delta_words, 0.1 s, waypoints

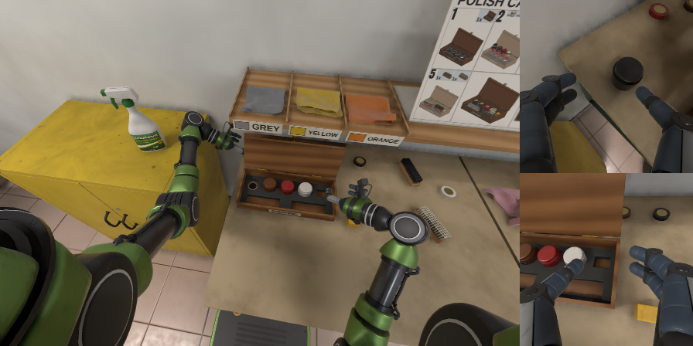R 270 587 360, -2 58 82, 100 0 3, 58, tips 0 -38 145, 12 37 147, -12 37 147. L -75 662 646, 61 66 44, 58 0 -81, 75, tips 0 47 146, 12 -45 146, -12 -46 147. Base. Camera 1531, 0 80 59, 100 0 0

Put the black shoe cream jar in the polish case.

R right 1 up 1 near 1 ccw 1t500500500i500501500m500500500 L right 44 down 3 away 1 cw 7 tipleft 1 open 1t500500500i500500500m500500500 B500500500
